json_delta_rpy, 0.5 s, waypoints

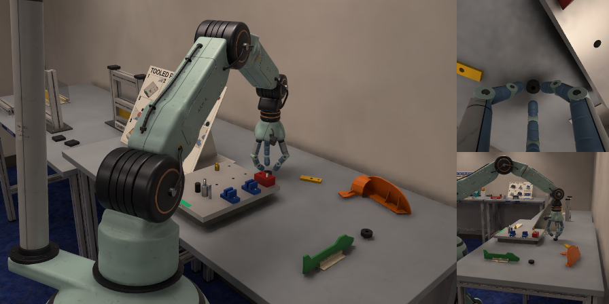R 595 -12 38, 0 0 -100, 5 100 0, 32, tips 0 -25 145, 20 11 144, -21 12 144. Base. Camera -623 -450 612, 84 39 -38, 43 -90 1

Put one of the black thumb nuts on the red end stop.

{"arm": {"position": {"x": 0.2, "y": 0.0, "z": -21.5}, "rotation": {"roll": 0.0, "pitch": -0.1, "yaw": 0.2}, "grip": 0.30, "thumb": {"thumb_x": 0.0, "thumb_y": -4.0, "thumb_z": 2.0}, "index": {"index_x": 5.0, "index_y": 3.0, "index_z": 3.0}, "middle": {"middle_x": -5.0, "middle_y": 2.0, "middle_z": 3.0}}, "base": {"forward": 0.0, "left": -0.1, "turn_left": 0.0}}
